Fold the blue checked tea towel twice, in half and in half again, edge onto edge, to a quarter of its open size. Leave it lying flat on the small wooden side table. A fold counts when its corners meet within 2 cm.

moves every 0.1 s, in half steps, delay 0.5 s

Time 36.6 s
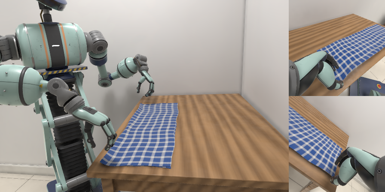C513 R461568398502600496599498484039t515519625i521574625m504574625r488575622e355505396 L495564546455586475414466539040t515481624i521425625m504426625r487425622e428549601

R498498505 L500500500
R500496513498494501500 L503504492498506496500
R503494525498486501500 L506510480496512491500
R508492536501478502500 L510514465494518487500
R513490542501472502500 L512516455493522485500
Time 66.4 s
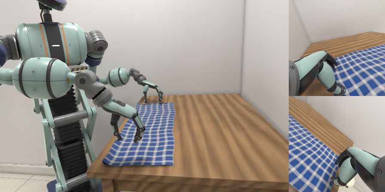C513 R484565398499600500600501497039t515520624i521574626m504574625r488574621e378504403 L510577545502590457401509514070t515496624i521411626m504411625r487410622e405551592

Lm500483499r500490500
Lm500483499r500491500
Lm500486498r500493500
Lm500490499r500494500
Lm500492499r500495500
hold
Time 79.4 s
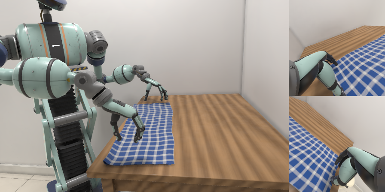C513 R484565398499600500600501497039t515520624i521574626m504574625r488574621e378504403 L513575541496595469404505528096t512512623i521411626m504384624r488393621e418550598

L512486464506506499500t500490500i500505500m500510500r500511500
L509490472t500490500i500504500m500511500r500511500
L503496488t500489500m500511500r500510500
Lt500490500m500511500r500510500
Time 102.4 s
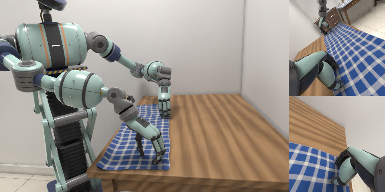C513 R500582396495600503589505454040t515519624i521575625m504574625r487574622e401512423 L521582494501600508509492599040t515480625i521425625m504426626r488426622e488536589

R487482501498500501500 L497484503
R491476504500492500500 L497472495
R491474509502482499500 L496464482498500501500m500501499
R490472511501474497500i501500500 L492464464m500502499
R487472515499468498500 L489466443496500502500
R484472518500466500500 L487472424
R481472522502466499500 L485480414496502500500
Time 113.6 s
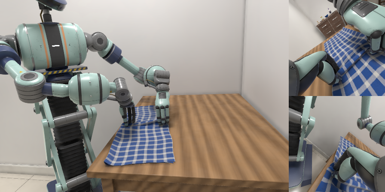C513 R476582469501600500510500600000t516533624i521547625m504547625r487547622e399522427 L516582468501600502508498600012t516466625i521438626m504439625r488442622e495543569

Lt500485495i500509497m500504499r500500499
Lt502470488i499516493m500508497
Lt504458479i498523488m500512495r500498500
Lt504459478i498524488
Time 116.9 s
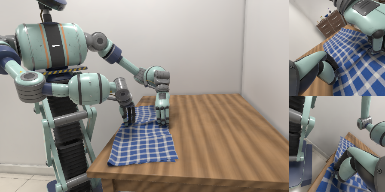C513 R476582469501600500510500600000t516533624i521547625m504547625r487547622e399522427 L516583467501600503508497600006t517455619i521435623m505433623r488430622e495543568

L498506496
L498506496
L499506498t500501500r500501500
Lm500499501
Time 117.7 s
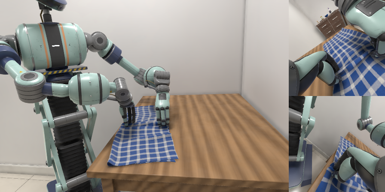C513 R476582469501600500510500600000t516533624i521547625m504547625r487547622e399522427 L516583464501600503508497600016t515466624i521436624m504434624r488436622e495544565

Li500487501m500488501r500489500
Li500486501m500488501r500488500
Lr500489500
Lr500493500
hold
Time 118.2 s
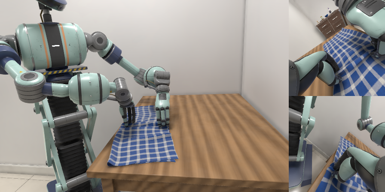C513 R476582469501600500510500600000t516533624i521547625m504547625r487547622e399522427 L516582464501600503508497600018t515467624i521435624m504434624r488435622e495544565

hold
hold
hold
hold
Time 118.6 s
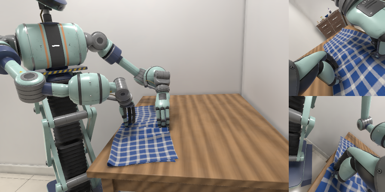C513 R476582469501600500510500600000t516533624i521547625m504547625r487547622e399522427 L516582464501600503508497600030t515467624i521423625m504421624r488419622e495544565

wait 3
L500508504498500501500
L500508504496500500500
hold
L499506503
hold
L499506503501500502500
hold
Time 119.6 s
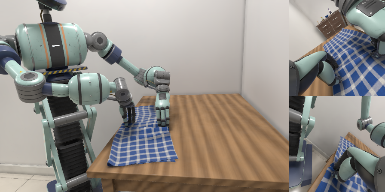C513 R476582469501600500510500600000t516533624i521547625m504547625r487547622e399522427 L516582464500600501508499600032t515467624i521421625m504419624r488417622e495544565

hold
hold
Li500488500m500485501r500486500
Li500490500m500484501r500485499
Li500491500m500484500r500487499
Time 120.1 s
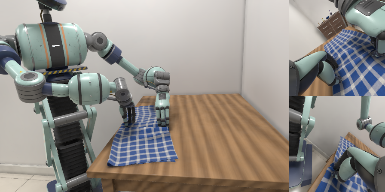C513 R476582469501600500510500600000t516533624i521547625m504547625r487547622e399522427 L516582464500600499508501600032t516467624i521420625m504419624r488417622e494544566

Li500494500r500494500
hold
Li500496500
Li500496500
Li500496500
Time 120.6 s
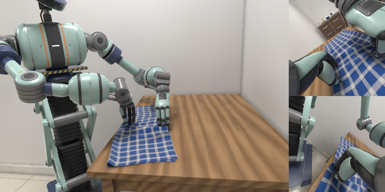C513 R476582469501600500510500600000t516533624i521547625m504547625r487547622e399522427 L516582464500600499508501600040t516466624i521412626m504411625r488406622e494544566

Li500496500
hold
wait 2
L499502503504498500500
L498498501511498499500
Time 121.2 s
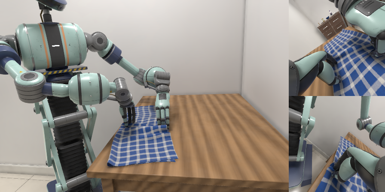C513 R476582469501600500510500600000t516533624i521547625m504547625r487547622e399522427 L516583464500600499508501600046t515465623i521403626m504406624r487400622e494544566

L499496498511500499500
L500500500m500496501
hold
R497498503500500500500 L499498503500500500500
hold
R498500501t504539481
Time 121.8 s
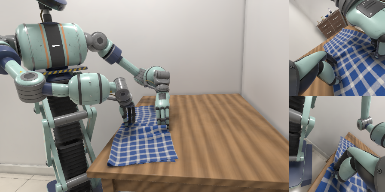C513 R476582469501600500510500600000t516533624i521547625m504547625r487547622e399522427 L515582464501600503508497600050t515467624i521400626m504403624r487400622e495544565

Rm501487493 Lm499498500
hold
L499502503500500500500
Rt504540480 L499504503496500500500
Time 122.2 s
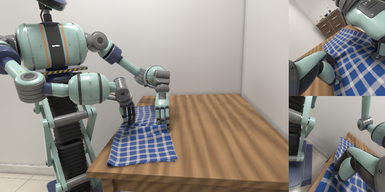C513 R475582469501600500510500600000t516533624i521547625m504548625r487547622e399522427 L515582464501600504508496600051t515467624i521400626m505402625r487400622e496543564

L500506504490500502500
L500504504488500503500
L500500504489500501500
L499500503489500501500
L497500503489500501500
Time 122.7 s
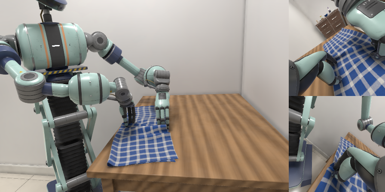C513 R476582469501600500510500600000t516533624i521547625m504548626r487547622e399522427 L515582463501600504508496600051t515467624i521400626m504402625r487400622e496543564

hold
L499502503
hold
hold
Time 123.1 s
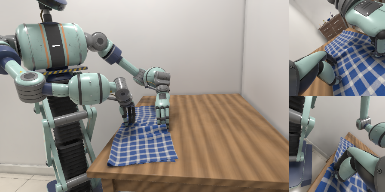C513 R476582469501600500510500600000t516533624i521547625m504548626r487547622e399522427 L516582464500600496508504600052t516467624i521400626m504400625r487400622e494544567

Li500501500m500501500r500501500
Li500506501m500514500r500511501
hold
Li500506500r500510500
Li500504500r500505499
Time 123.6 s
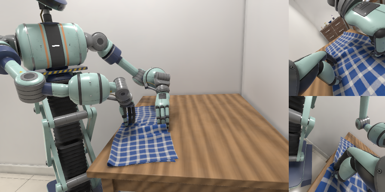C513 R476582469501600500510500600000t516533624i521547625m504548626r487547622e399522427 L516582463500600492508508599052t515467624i521400626m504400625r487400622e492545569

Li500504500m500501500r500503499
Li500505499
hold
Li500504499
hold
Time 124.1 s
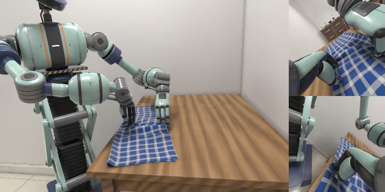C513 R476582469501600500510500600000t516533624i521547625m504548626r487547622e399522427 L516582463500600492508508599042t515467624i521407626m504413625r488411623e492545569

Li500501500
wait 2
L499502503496498502500
L498502505490498502500
L498502505486500502500
L498502505486500502500
L500502504490500502500
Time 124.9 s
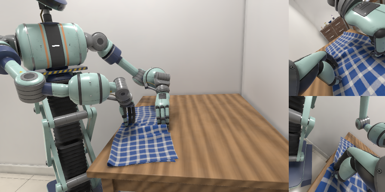C513 R476582469501600500510500600000t516533624i521547625m504548626r487547622e399522427 L516582463500600492508508599038t515467624i521415625m504414625r488414622e492545569

hold
L499502503
hold
hold
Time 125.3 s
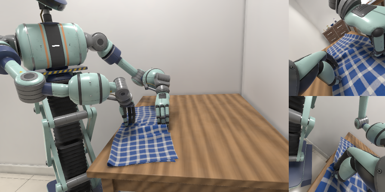C513 R476582469501600500510500600000t516533624i521547625m504548626r487547622e399522427 L516582464499599484508516598038t515467624i521415625m504414625r488414622e490545571

Li500503500m500504500r500504500
hold
Li500502500
hold
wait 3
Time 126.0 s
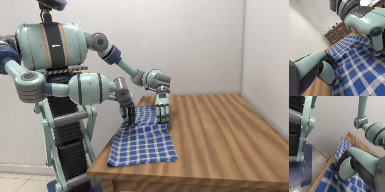C513 R476582469501600500510500600000t516533624i521547625m504548626r487547622e399522427 L516582464498598481508519598037t515467624i521415625m504415625r488415622e489546573

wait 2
L498504501504500498500
L499506498516500497500
L498506496522500496500
L499506498522500499500
L500506500517500499500
L499504503511500499500
L499504503506500499500
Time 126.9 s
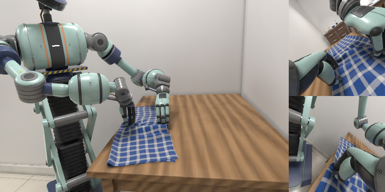C513 R476582469501600500510500600000t516533624i521547625m504548626r487547622e399522427 L516582464498598482508518598034t515466624i521417625m504418625r488418622e490546572

hold
L500506504
hold
hold
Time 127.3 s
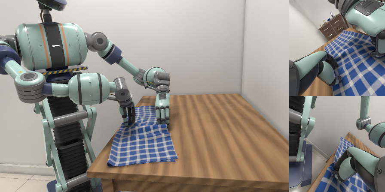C513 R476582469501600500510500600000t516533624i521547625m504548626r487547622e399522427 L515582463500600497508503600034t515466624i521417625m504418625r488418622e494544567

hold
Li500492500m500491500r500491500
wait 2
Lm500496501
L499506503
hold
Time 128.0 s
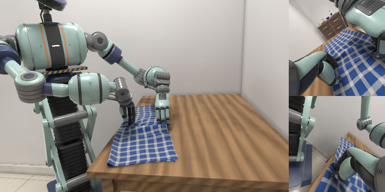C513 R476582469501600500510500600000t516533624i521547625m504548626r487547622e399522427 L516582463500600499508501600034t516467624i521417625m504418625r488418622e495544566

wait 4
L499508503
L499508503504498500500
hold
L499508503503500501500
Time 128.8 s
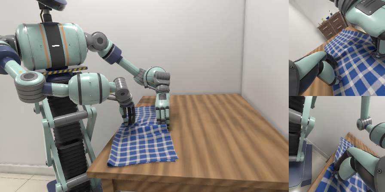C513 R476582469501600500510500600000t516533624i521547625m504548626r487547622e399522427 L516583463500600499508501600040t516466624i521410625m504412624r488409622e495544566

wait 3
Li500515500m500510501r500515500
Li501513501m499509502r499514500
L498510505i501512501m499509502r499513500
L499510507i500511500m500509501r500511500
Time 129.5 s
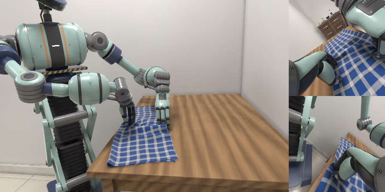C513 R475582469501600500510500600000t516533624i521547625m504548626r487547622e399522427 L516582463500600500508500600041t516467624i521410625m504413624r488409622e495544566

Li500512499m500510500r501511500
Li500512499m500510500r501509500
Li500510499m500508500
hold
hold
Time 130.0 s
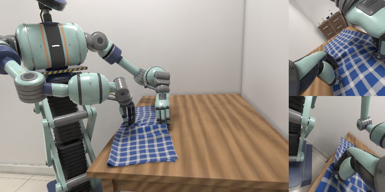C513 R475582469501600500510500600000t516533624i521548625m504548626r487547622e399522427 L516582462500600499508501600032t516467624i521420626m504421625r487423622e495544565

hold
Li500503500
hold
Li500507500m500507500r500507500
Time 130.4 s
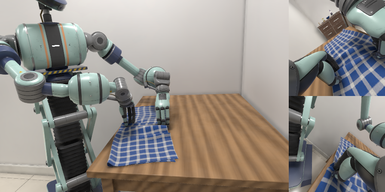C513 R475582469501600500510500600000t516533624i521548625m504548626r487547622e399522427 L516582463500600499508501600021t516467624i521430626m504432625r488434622e495544566

Li500515495m500514494r500515494
Li500516495m500515493r501515494
Li499515494m501514492r501514493
Li499512496m501509496r501508495
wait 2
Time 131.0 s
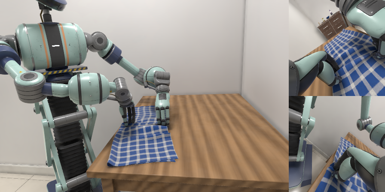C513 R475582469501600500510500600000t516533624i521548625m504548626r487547622e399522427 L516582463500600500508500600017t516468624i521434626m504438625r488438622e495544565

Lr500501500
hold
hold
Lt499497501i500488505m499491508r499488509
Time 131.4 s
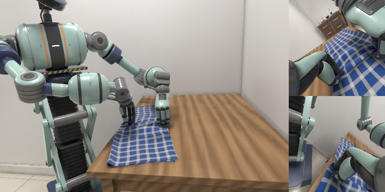C513 R475582469501600500510500600000t516533624i521548625m504548626r487547622e399522427 L515583463500600501508499600000t516467624i521452620m505454617r489455613e495544565

Lt499496501m499492508r499491509
Lt500495501m499495506r499494506
Lt500494500m500502501r500502501
Lt500493500m500504501r500505500
Lm500504500
Lt500498499m500502500r500504500
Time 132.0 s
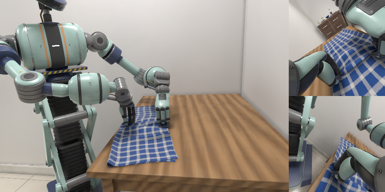C513 R475582469501600500510500600000t516533624i521548625m504548626r487547622e399522427 L515583463500600501508499600000t515467624i521451622m505453619r488454615e495544565

Lt501481493i500509497m500504498r499500500
Lt503467485i499517494m501508496r500499500
Lt505458477i499521490m501511493
Li499519491m501511494
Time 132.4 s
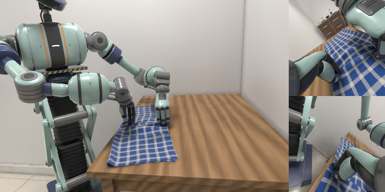C513 R475582469501600500510500600000t516533624i521548625m504548626r487547622e399522427 L515582463500600501508499600003t515463625i521442625m504448625r488449621e495544565

hold
hold
R498488501 L500494504
R499476503501500502500 L500478504t506462478
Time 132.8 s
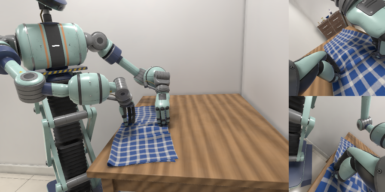C513 R475582469501600500510500600000t516533624i521548625m504548626r487547622e399522427 L515582463500600501508499600000t515460625i521445624m504450625r487452622e495544565

R500464504503500501500 L500462504
R498456505504502498500 L499454507
R498452505 L499452507
R500452504504500498500 L501452506
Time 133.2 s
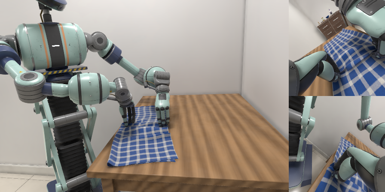C513 R475582469501600500510500600000t516533624i521548625m504548626r487547622e399522427 L515582463500600501508499600000t515459624i519445624m504449625r488451622e495544565

R501460506e507478497 L503460505
R500470504502500499500e506476495 L503470505
R499482503 L500482504
hold
